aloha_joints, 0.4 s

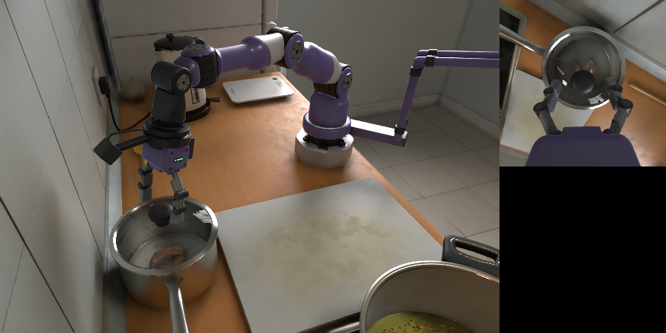R joints 14 53 38 -1 73 1, 490 -123 149, 27 -6 -96, -25 -97 -1, 70. Camera 800 205 543, -71 -38 -59, -47 88 -1
[0.250, 0.918, 0.667, -0.016, 1.280, 0.019, 0.85]

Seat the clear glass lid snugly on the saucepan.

[0.245, 0.702, 0.834, 0.010, 1.377, -0.003, 0.85]
